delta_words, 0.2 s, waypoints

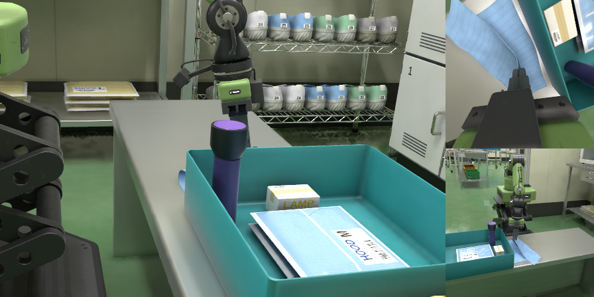R 56 325 949, 20 98 -6, -2 -6 -100, 3. Camera 400, 2 33 95, 100 -7 0

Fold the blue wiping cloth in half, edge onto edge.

R near 1 tipnear 1 cw 1 open 3
